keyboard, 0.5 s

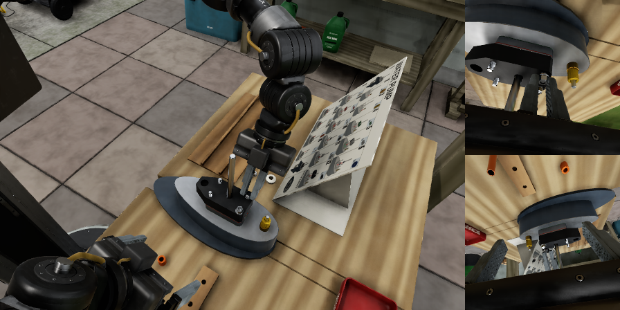R -85 476 158, 35 81 47, -80 0 60, 110. L 63 520 327, -23 89 -40, 87 0 -49, 12. Base. Camera 1468, 4 77 63, 100 -5 0

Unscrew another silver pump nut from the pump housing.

L> s1 e1 z10
